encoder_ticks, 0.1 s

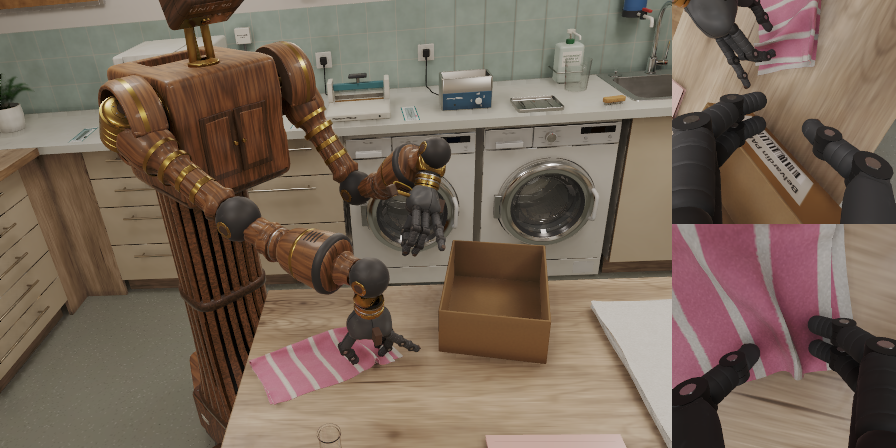R joints 53 -14 34 -1 -98 -53, 656 -58 19, -19 10 -98, 42 91 1, 43, tips 0 -31 145, 23 29 146, 0 30 146, -23 101 131. L joints 26 10 100 49 -106 -7, 594 151 165, 20 -60 -77, -84 29 -45, 32, tips 0 26 145, 23 -24 147, 0 -24 147, -23 -103 129. Torso joints 821. Camera 1355 -665 827, -69 55 -47, 65 75 -9
2654,1891,2435,2041,934,1440,43,0,-31,145,23,29,146,0,30,146,-23,101,131,2342,2158,3190,2604,844,1969,32,0,26,145,23,-24,147,0,-24,147,-23,-103,129,821

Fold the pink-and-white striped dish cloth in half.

2660,1893,2415,2044,947,1441,44,0,-32,145,23,30,146,0,30,146,-23,103,129,2343,2157,3188,2602,844,1968,32,0,26,145,23,-24,147,0,-23,147,-23,-102,129,821
